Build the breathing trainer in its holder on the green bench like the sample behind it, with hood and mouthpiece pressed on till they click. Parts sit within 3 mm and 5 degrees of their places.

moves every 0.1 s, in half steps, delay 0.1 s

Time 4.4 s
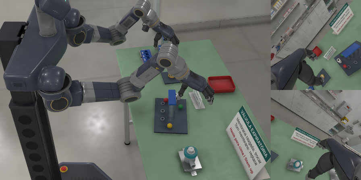C542 R552756523500600500600500498096t515488623i521606624m504606625r487607622l472604602e487767546 L530778630501600506401501514060t515491624i524418625m506415625r490460567l479461560e468783671

R517460465 L502542406508520496500t500496500i500505500m500505500e521512470
R509474477 L502542406507520497500t500498500m500505500e522514464
R502488490 L503544407507520497500t500497500e525514461
L505544409508518496500t500498500r500500499e526510459
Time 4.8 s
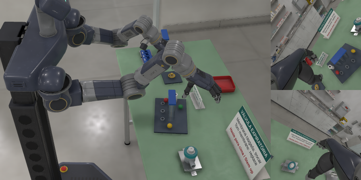C542 R556749516500600500600500498096t515488623i521606624m504606625r487607622l472604602e491758540 L532788610505599511404501529045t515484624i524425625m506424625r490460567l479461560e472784666

L504544410508518496500t500493499i499504499m500504499r500499498l500500498
L502542409508520496500t500499500i500501500m500501500r500500499l499500500
L502544409508520496500i500499500m501499500l500500501
L504550413507520497500r500500501
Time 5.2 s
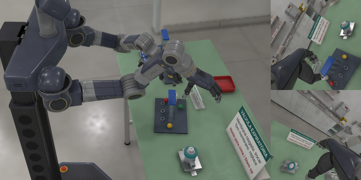C542 R556749516500600500600500498096t515488623i521606624m504606625r487607622l472604602e491757540 L533797590509598517410501543038t515480624i524427625m506427625r490460565l478461559e477786656

L505556419507518497500i500499500m500499500
L506562429507516497500
L502570441505512496500
L501576457502510497500
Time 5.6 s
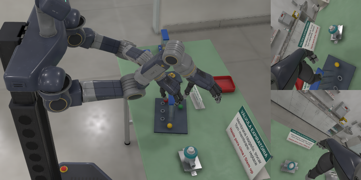C542 R556749516500600500600500498096t515488623i521606624m504606625r487607622l472604602e491758540 L535811573513597521416500554041t515481624i524425625m506425625r490460566l479461560e481789646

L499578473501506498500
L499570487
L499552494
L498532499498502499500
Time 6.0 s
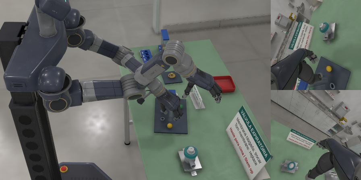C542 R556749516500600500600500498096t515488623i521606624m504606625r487607622l472604602e491758540 L536827568514597521418500557041t515481624i524425625m506425625r490460566l479461560e477796642

hold
hold
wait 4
R496498499 L497498501
hold
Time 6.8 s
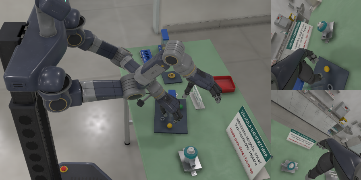C542 R556749516500600500600500498096t515488623i521606624m504606625r487607622l472604602e491758540 L536830568515597521418500558041t515481624i524425625m506425625r490460566l479461560e476798643

R496498499
hold
hold
L496514502
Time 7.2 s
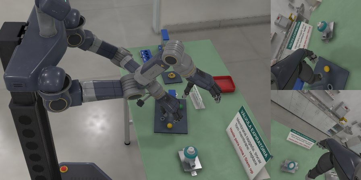C542 R555749516500600500600500498096t515488623i521606624m504606625r487607622l472604602e491758540 L536829568515597521418500558041t515481624i524425625m506425625r490460566l479461560e476798643

L495532504
L495544504
L496546502501498498500t500495500i500504500m500504500e487512501
L494540501i500505500m500505500
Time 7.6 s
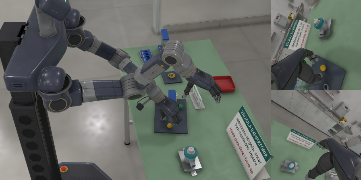C542 R555749516500600500600500498096t515488623i521606624m504606625r487607622l472604602e491758540 L535837569515597521418500557040t515481624i524425625m506425625r490460566l479461560e473800643

L494530501500500500500t500495500m500505500
L497518501t500496500i500505500m500505500
L497508501t500496500i500504500m500505500
L497502501t500496500i500505500m500505500
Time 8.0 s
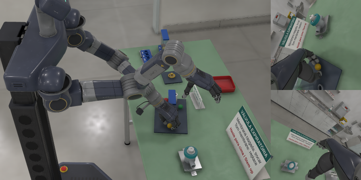C542 R555749516500600500600500498096t515488623i521606624m504606625r487607622l472604602e491758540 L535843569515597521418500557028t515475624i524432625m506432625r490460566l479461560e471802643

Lt500496500i500505500m500505500
Lt500496500i500505500m500505500
Lt500495500i500505500m500505500
R497498498 L498494499t500499500i500501500m500501500
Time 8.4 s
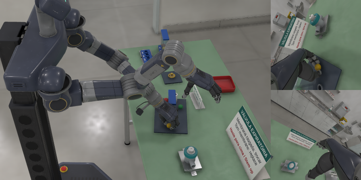C542 R555749516500600500600500498096t515488623i521606624m504606625r487607622l472604602e491758540 L535843569515597521418500557019t515472625i524437626m506438626r490460566l479461560e470802643

R496498485 L497476501t500493498i499502499m500502499r500500499l500500499
R496498471 L497452501t501488496i499505498m500504497r500500497l500500497
R495498458 L497426501t501484495i499507498m500506497l501500497
R494498452 L498406499t501486496i499508498r500500497e537462499
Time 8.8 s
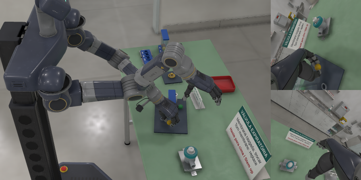C542 R555748512500600500600500498096t515488623i521606624m504606625r487607622l472604602e492757538 L535836569515597521418500557017t515470624i524437625m506438625r490460564l479461558e472801643

R495498458 L497398501m500507497r500500497l501499497e543454498
R497500469 L498396506e538454497
R496500485 L497400522500498500500r500500497l500500498e530458506
L491408540499496502500r500500497l500500498e518464520
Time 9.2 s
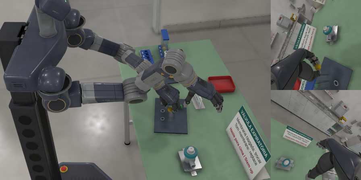C542 R555749503500600501600500498096t515488623i521606624m504606625r487607622l472604602e493756533 L535814570515597521418500557016t515470624i524437626m506439625r490460561l479460555e479793643

L485434570496494502500e493486541
L483464595496492502500t502486496r500499498l500499498e466508559
L481494608495490504500e444524566
L482512607495492504500e431532564
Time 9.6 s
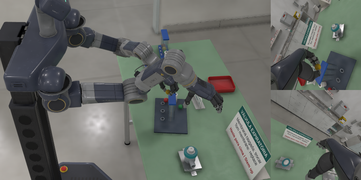C542 R555749503500600500600500498096t515488623i521606624m504606625r487607622l472604602e493756532 L532802586513597519415501553016t515470624i524437626m506439625r491459558l479460552e478789652

R498498499 L481520604496492502500m499506498r499499499l500499499e424534557
L480522603496490502500e421534547
L480522603495490504500e418532538
L481522604495492504500m500506498r500499499e416530529
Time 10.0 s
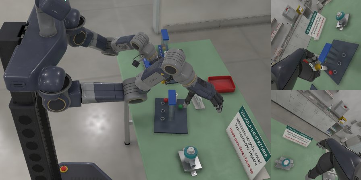C542 R555748503500600500600500498096t515488623i521606624m504606625r487607622l472604602e493756532 L528807610510598516412502547016t515470624i524437626m506439625r490458557l478458551e461797665

R497500501 L480522606496492502500e419526522
L480520603496492502500e425522516
L481518604496490502500e432516511
L483520605496490502500
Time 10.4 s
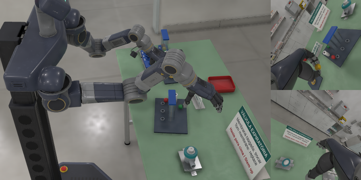C542 R555749504500600500600500498096t515488623i521606624m504606625r487607622l472604602e493756532 L524811633508599512409502541016t515470624i524437626m506439625r490458556l478458551e442803670

L483522605496492502500
L483522605495492504500
L481518604495490504500
L480516603496490502500e469494510
